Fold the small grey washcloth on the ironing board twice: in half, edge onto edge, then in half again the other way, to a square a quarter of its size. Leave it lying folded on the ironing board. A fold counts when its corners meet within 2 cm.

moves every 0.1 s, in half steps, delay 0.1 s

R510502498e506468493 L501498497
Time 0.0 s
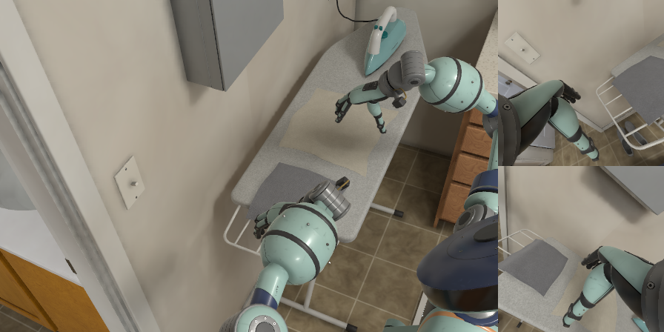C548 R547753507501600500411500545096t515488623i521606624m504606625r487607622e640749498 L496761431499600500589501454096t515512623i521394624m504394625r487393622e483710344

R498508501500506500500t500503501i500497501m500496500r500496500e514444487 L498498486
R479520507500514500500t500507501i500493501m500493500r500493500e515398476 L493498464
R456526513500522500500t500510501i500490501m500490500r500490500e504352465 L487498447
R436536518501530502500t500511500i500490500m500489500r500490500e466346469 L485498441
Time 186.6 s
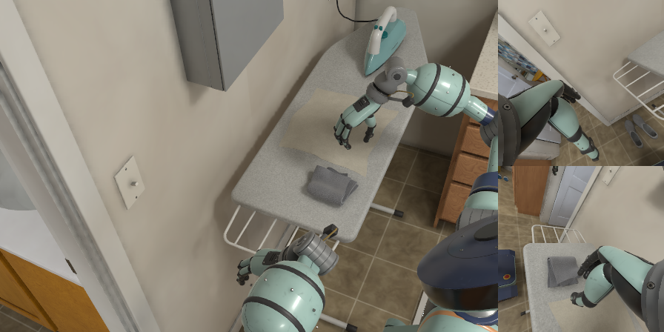C548 R546774512505600499403505476038t515521624i521574625m504575625r487575622e640756498 L486761401499600500589501454096t515512623i521394624m504394625r487393622e476713313

R457520493502536495500
R457520491500536496500
R457520493500536496500
R460518494499536494500e449434509
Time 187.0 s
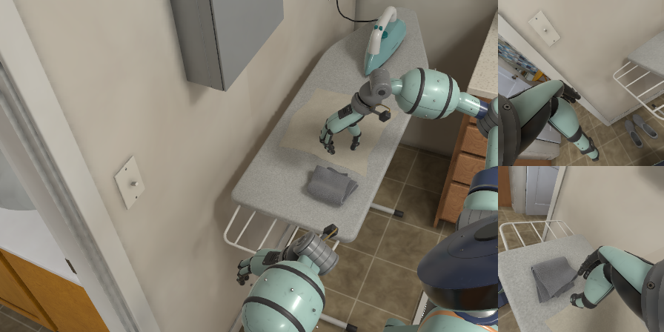C548 R536779511509600498400509503041t515519624i521575625m504575625r487575622e636748500 L486761401499600500589501454096t515512623i521394624m504394625r487393622e476713313

R462516493500536496500
R468514492500534496500
R478512495500532496500
R483514497501522497500
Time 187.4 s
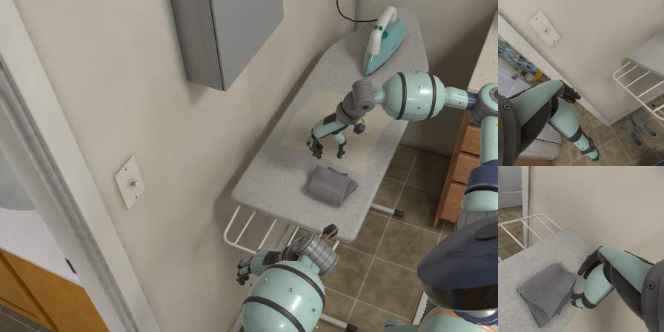C548 R528783510513599495405514528041t515519624i521575625m504575625r487575622e629738501 L486761401499600500589501454096t515512623i521394624m504394625r487393622e476713313

R483518497501512497500
R488526497500506500500
R490532498
R497536497
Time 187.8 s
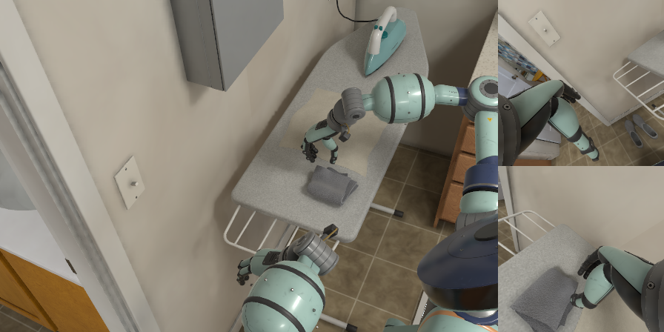C548 R524787509515599494409516539041t515519624i521575625m504575625r487575622e624734501 L486761401499600500589501454096t515512623i521394624m504394625r487393622e476713313

R501536497500500500500
R504534498
R504530498
R504518498
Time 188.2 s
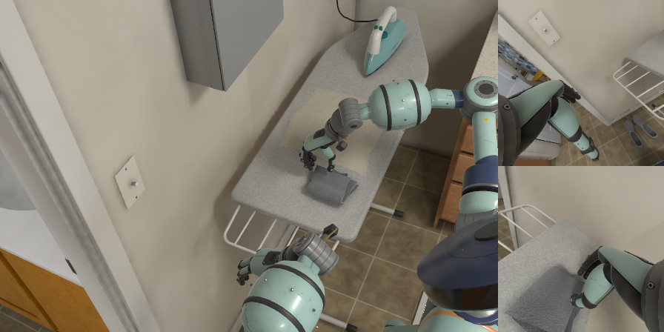C548 R522795509515599493409516539041t515519624i521575625m504575625r487575622e623735502 L486761401499600500589501454096t515512623i521394624m504394625r487393622e476713313

hold
hold
R506498499501500502500t500501500i500499500m500498500r500498500
Rt500505500i500495500m500495500r500494500
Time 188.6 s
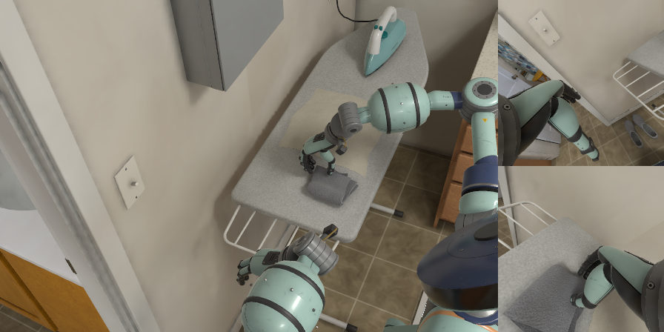C548 R522798509515599493409516539041t515519624i521575625m504575625r487575622e622735502 L486761401499600500589501454096t515512623i521394624m504394625r487393622e476713313

R508500499501500502500t500508500i500492500m500492500r500491500
R507500497502500504500t500510500i500489500m500490500r500494500
Rt500502500i500498500m500499500r500495500
R505498498501500502500t501512497i500493498m500496499r500495500
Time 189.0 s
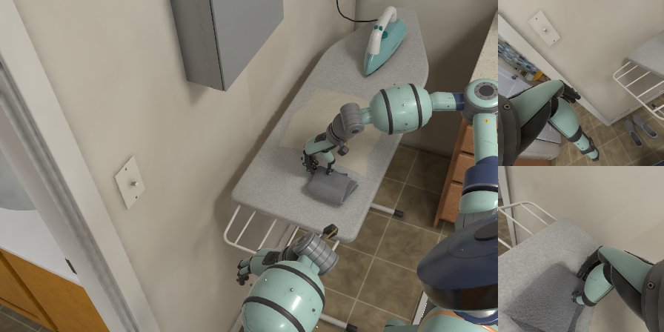C548 R523798509513599494409514539027t515526624i521567625m504567625r487568622e624737502 L486761401499600500589501454096t515512623i521394624m504394625r487393622e476713313

R506498499503500501500t502524492i500487496m500493498r500494500
R508500499503500503500t503530488i500482494m500489496
R507500497502500504500t502522491r500497500
R507500497t502516493m500495498r500497500
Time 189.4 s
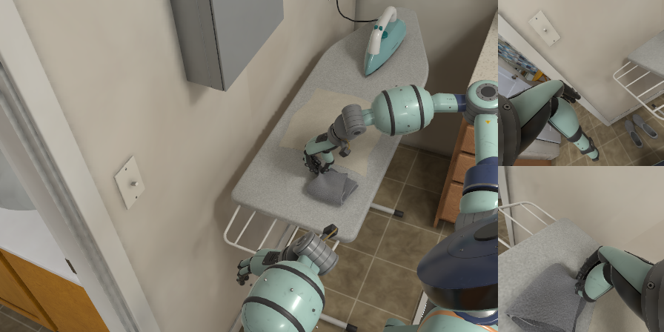C548 R523798509511599496409512539002t516542620i521558623m504560623r487562622e625738502 L486761401499600500589501454096t515512623i521394624m504394625r487393622e476713313

Rt501512495i499490497m500497500r500497500
Rt501509497i499491498r500497500
Rt500506498i499493498m501498500r500497500
Rt500502500i499494499m501499500r500497500
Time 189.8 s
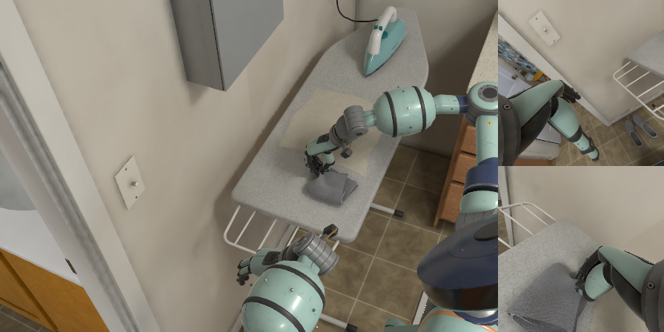C548 R523799509510599496409511539001t516542621i521559624m504558623r487558622e626739502 L486761401499600500589501454096t515512623i521394624m504394625r487393622e476713313

Rt500500501i500496500m500499501
R506496499t499496502i500498500m500500501
R510488498501506502500r500498500
R516482497501512502500t499497501i500499500
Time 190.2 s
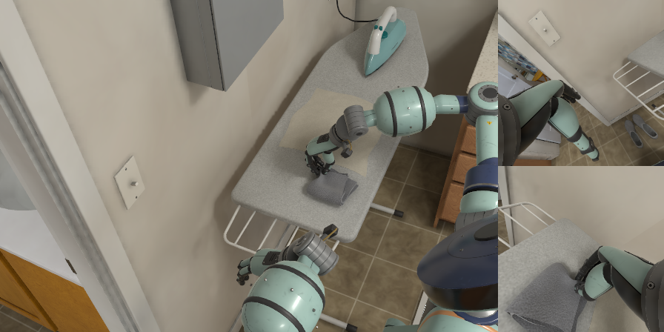C548 R524798509510599496409511540004t516539622i521558625m504558625r487555622e626739502 L486761401499600500589501454096t515512623i521394624m504394625r487393622e476713313

R522484495500518500500t500498501
R524488496500522500500t500498501
R523494497500522500500t500498501i500501500
R521498497500520500500r500499500
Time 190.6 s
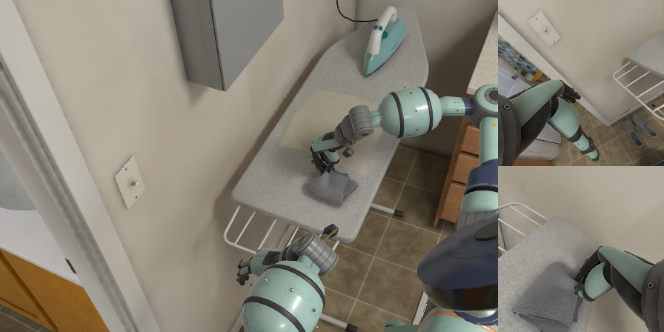C548 R527795508509600495415510552007t515536624i521557625m504558625r487554622e629741501 L486761401499600500589501454096t515512623i521394624m504394625r487393622e476713313

R520502495500518500500
R518504496500514500500
hold
hold
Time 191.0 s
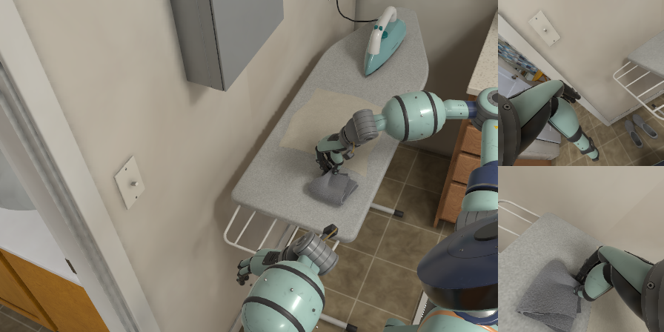C548 R530796508508600494422510561008t515535624i521558625m504558625r487553622e631743501 L486761401499600500589501454096t515512623i521394624m504394625r487393622e476713313

hold
R494498505499496498500m500500501
R482498508499490498500
R478500510500486500500
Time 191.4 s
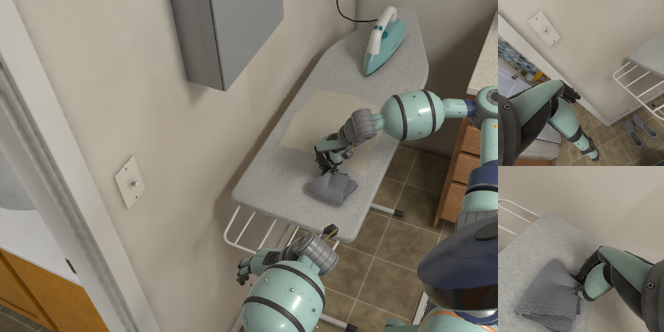C548 R529796509509599494421511560009t515535624i521558625m504558625r487553622e630742501 L486761401499600500589501454096t515512623i521394624m504394625r487393622e476713313

R480504509500486500500i500499500
R484508507500488500500
R485508507501490502500
R493504503m500499500
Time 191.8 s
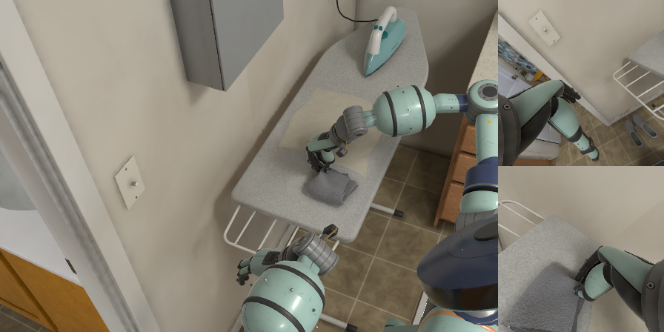C548 R524798511510599495415511552008t515535624i521558625m504558626r487553622e626737501 L486761401499600500589501454096t515512623i521394624m504394625r487393622e476713313

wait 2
Rr500499500
hold
R503498501t500496500i500504501m500504500r500505500
R499498503t500489500i500512501m500512500r500511500
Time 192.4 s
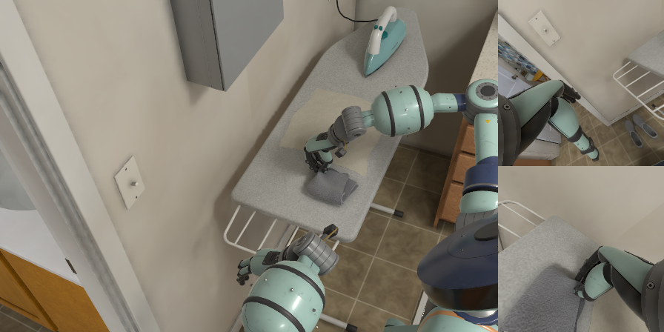C548 R523798511509599495414510551008t515535624i521558625m504557626r487552622e625737502 L486761401499600500589501454096t515512623i521394624m504394625r487393622e476713313

R498498501t500485500i500516500m500512499r500521500
R498498501t500487500i500513500m500513500
R498498501m500509500r501512500
R499496503i500503500r500506500
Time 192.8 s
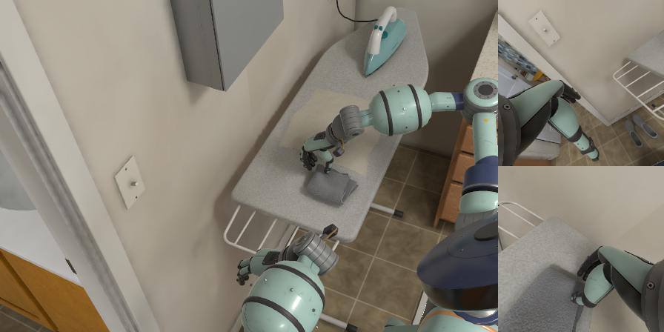C548 R521798512509599495414510551037t515520624i521573626m504572625r487572622e623736502 L486761401499600500589501454096t515512623i521394624m504394625r487393622e476713313

R499494503
R498492501
R498488501
R500484500500502500500
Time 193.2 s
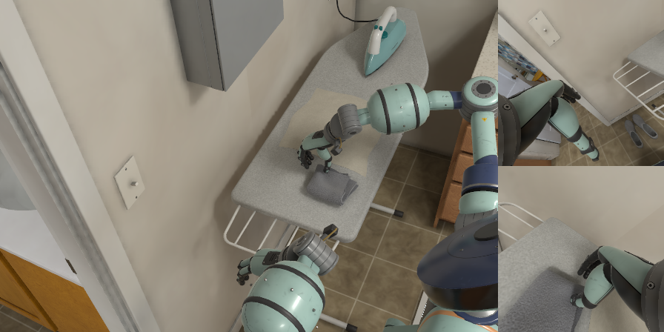C548 R520798512509599495414510551042t515518624i521575626m504576625r487576622e622734502 L486761401499600500589501454096t515512623i521394624m504394625r487393622e476713313

R504474500501510502500e474486501
R509466500501520502500
R519462498502528504500
R524460494504534505500
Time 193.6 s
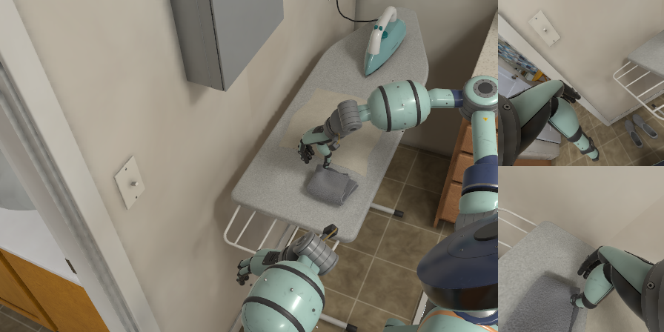C548 R520792513508600494420509559042t515518624i521575626m504576625r487576622e622734501 L486761401499600500589501454096t515512623i521394624m504394625r487393622e476713313

R524474494503536503500
R520486495503536501500
R518496496503538501500
R519498494503538501500
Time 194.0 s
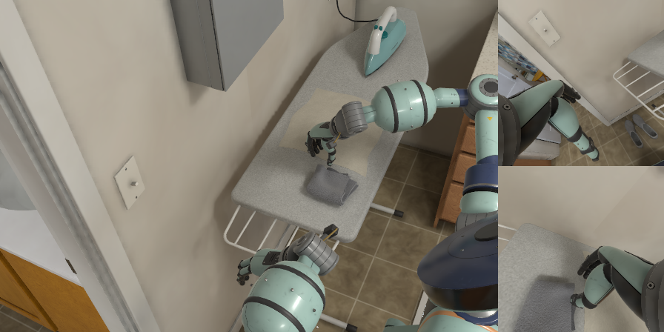C548 R524787512504600495438506578042t515518624i521575626m504576625r487576622e624732501 L486761401499600500589501454096t515512623i521394624m504394625r487393622e476713313

R523500492503536501500
R526500490503536501500
R526500490503536501500
R525500491503538501500e462476499
